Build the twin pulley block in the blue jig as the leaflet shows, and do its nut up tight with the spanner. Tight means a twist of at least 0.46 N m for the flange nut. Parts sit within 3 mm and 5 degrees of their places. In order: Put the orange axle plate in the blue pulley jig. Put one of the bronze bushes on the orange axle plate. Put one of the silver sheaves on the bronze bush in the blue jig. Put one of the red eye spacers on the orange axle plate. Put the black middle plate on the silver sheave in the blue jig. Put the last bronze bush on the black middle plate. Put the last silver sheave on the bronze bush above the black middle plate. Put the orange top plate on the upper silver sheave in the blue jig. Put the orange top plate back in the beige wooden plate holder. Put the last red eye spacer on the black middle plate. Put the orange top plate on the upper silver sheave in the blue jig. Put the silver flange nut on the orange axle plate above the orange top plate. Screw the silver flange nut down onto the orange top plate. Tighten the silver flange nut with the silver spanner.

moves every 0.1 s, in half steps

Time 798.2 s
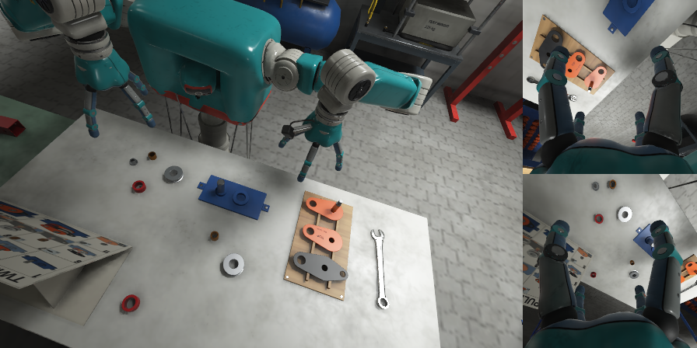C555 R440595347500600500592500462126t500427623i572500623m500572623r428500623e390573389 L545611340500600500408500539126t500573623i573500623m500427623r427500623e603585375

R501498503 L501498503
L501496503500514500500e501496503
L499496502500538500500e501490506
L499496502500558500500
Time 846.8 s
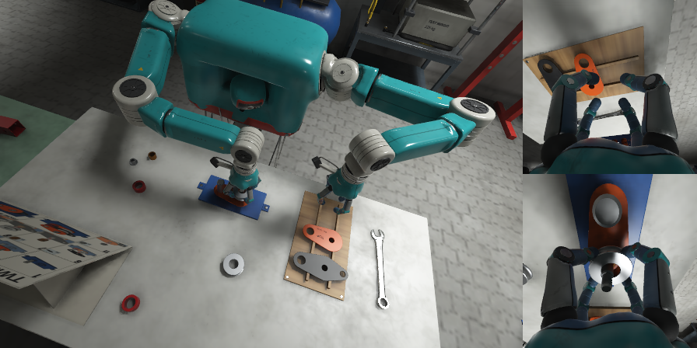C555 R508664343500600499588501547046t500471622i530500622m500530622r471500621e440607368 L570643329500600499475501597043t500528623i528500623m500472623r472500623e636588358

R498512499
R498498499
R499492497
R498488499
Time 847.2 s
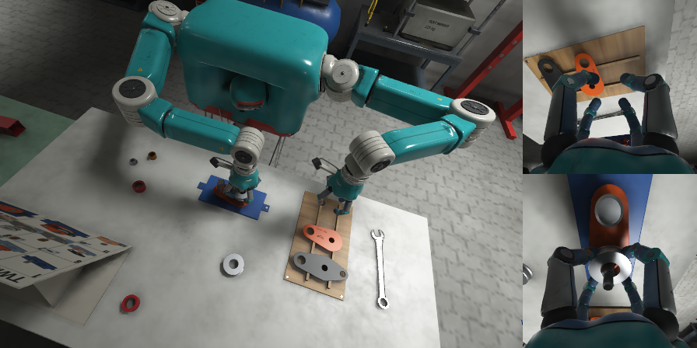C555 R508663342500600500588501547046t500471622i530500622m500530622r470500622e440607368 L570643328500600500475500597043t500528623i528500623m500472623r472500623e636589358

R500490500
hold
hold
hold
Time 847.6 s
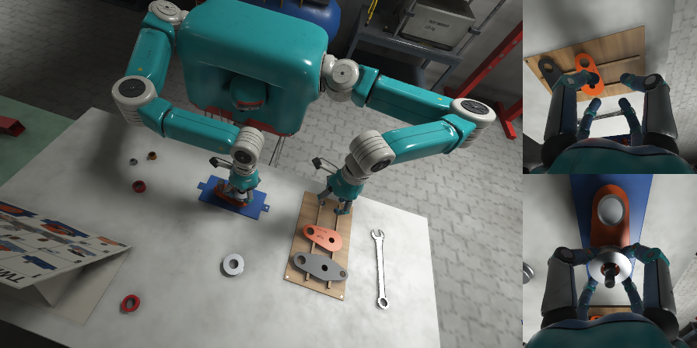C555 R508662342500600500588500548046t500471622i530500622m500530622r470500622e440607368 L570643328500600500475500597043t500528623i528500623m500472623r472500623e636588358

hold
hold
hold
R500500500
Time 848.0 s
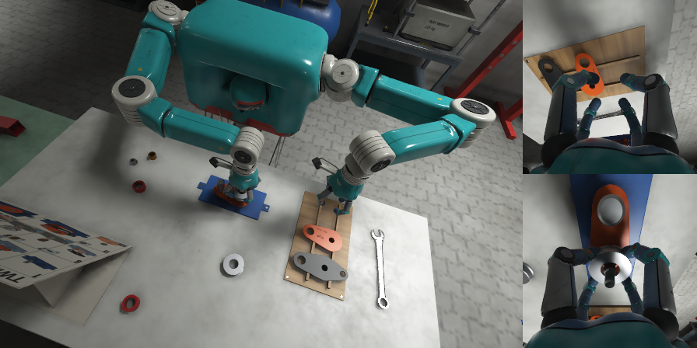C555 R508662342500600500588500548046t500471622i530500622m500530622r470500622e440607368 L570643328500600500475500597043t500528623i528500623m500472623r472500623e636588358

R499504502
R501506503
R502506501
R502508501
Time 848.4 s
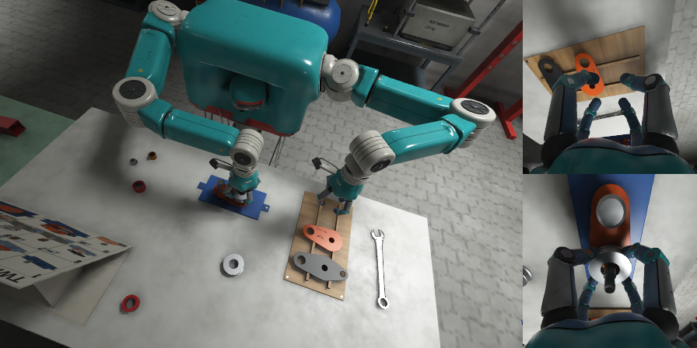C555 R508664342500600500588500547046t500471622i530500622m500530622r470500622e440608368 L570643328500600500475500597043t500528623i528500623m500472623r472500623e636588358

R499508502
R499506502
R500504500
R502504501
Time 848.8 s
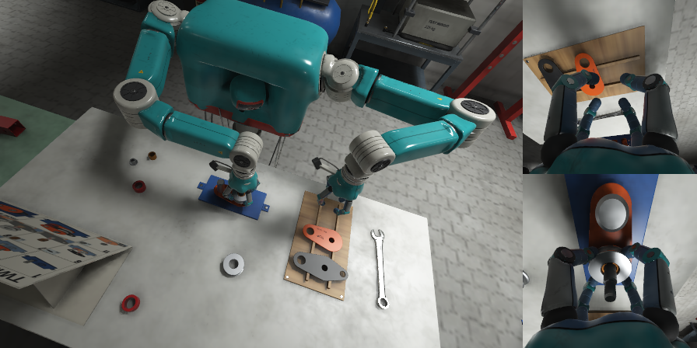C555 R507667342500600500588500547046t500471622i530500622m500530622r470500622e440609368 L570643328500600500475500597043t500528623i528500623m500472623r472500623e636588358

R501504503m500482494r518500493
hold
hold
R502496501
hold
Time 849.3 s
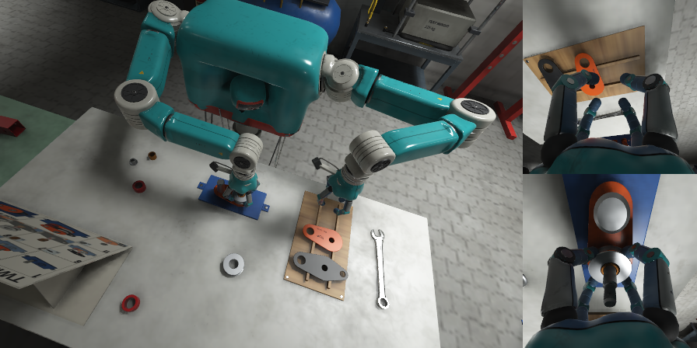C555 R508668342500600500588500547046t500471622i530500622m500530622r470500622e440610368 L570643328500600500475500597043t500528623i528500623m500472623r472500623e636588358

hold
hold
R501494503t500506498i491500497m500491497r510500497
R501488503t500499500i499500500m500499500r501500500
R502472501t500498500i502500500m500502500r498500500
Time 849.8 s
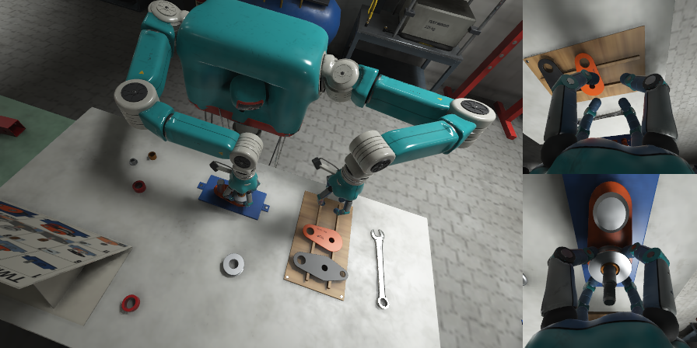C555 R508667342500600500588500548047t500470622i530500622m500530623r470500622e440609368 L570643328500600500475500597043t500528623i528500623m500472623r472500623e636588358

R502454501t500497500i503500500m500503500r497500500
R501428503t500497500i504500500m500504500r496500500
R497406505t500492500i508500500m500508500r492500500
R484398509500496500500t500488500i512500500m500512500r489500500
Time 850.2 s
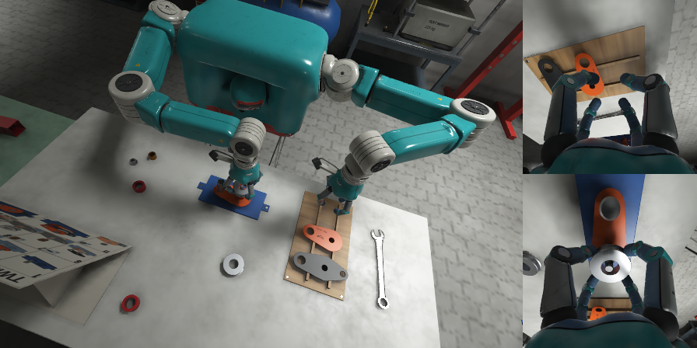C555 R507653343500600500588500547057t500465622i535500623m500535623r465500622e439602368 L570643328500600500475500597043t500528623i528500623m500472623r472500623e636588358

R470404516500492500500r490500500e471444500
R441430525500488500500
R417458535500486500500
R402480540500484500500t500499501r498500501
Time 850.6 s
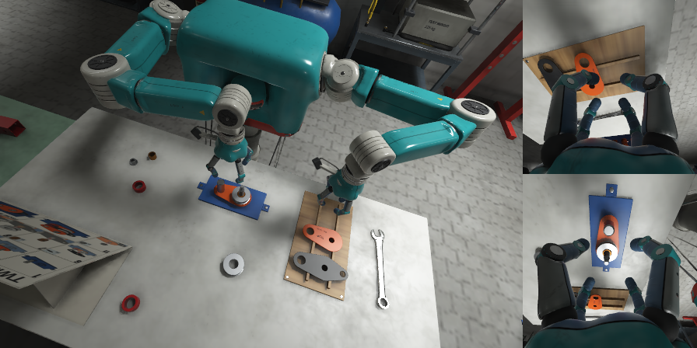C555 R495637348500600499584500555076t500455622i545500623m500545623r456500622e427594369 L570643328500600500475500597043t500528623i528500623m500472623r472500623e636588358

R401490541502484501500
R403492542502484501500
R400494543502482501500
R397498544500480500500
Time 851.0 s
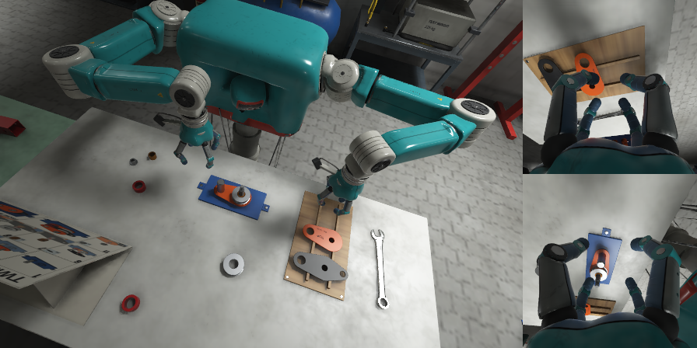C555 R473636356500600500576500565077t500455623i545500623m500545623r455500623e404596377 L570643328500600500475500597043t500528623i528500623m500472623r472500623e636588358

R397500544500480500500
R400498543502482501500
R400498543502482501500
R398498542502482501500
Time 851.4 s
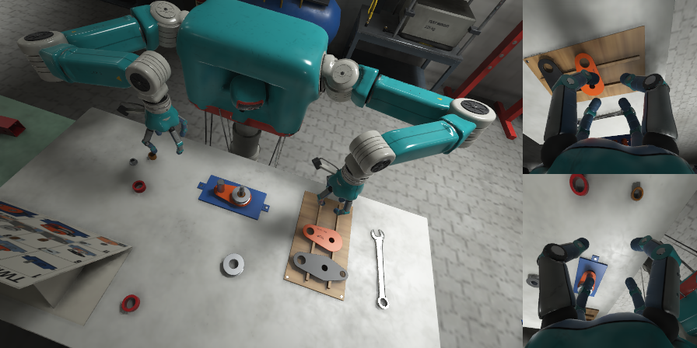C555 R450637365500600500566500575077t500455623i545500623m500545623r455500623e384597392 L570643328500600500475500597043t500528623i528500623m500472623r472500623e636588358

R397496541500482500500
R398496542500484500500e435486606
R399498545501484503500
R402502544501486503500
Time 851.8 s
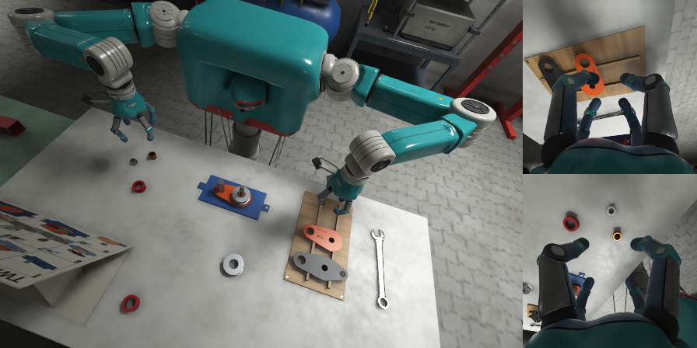C555 R427637374500600499555500583077t500455623i545500623m500545623r455500623e369595415 L570643328500600500475500597043t500528623i528500623m500472623r472500623e636588358

R410506540500488500500
R440520527500492500500
R472532512500496500500
R491524503
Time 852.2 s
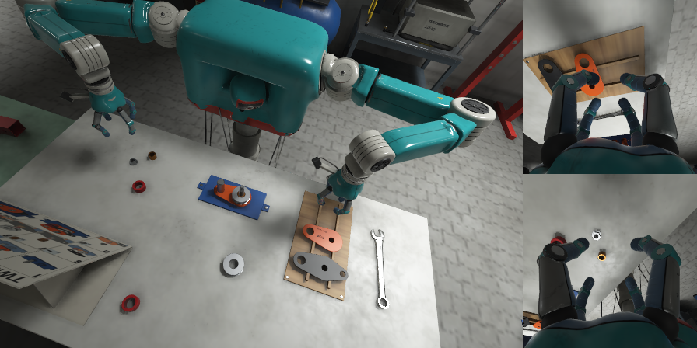C555 R414642380500600500550500587077t500455623i545500623m500545623r455500623e364594432 L570643328500600500475500597043t500528623i528500623m500472623r472500623e636588358

hold
hold
hold
hold
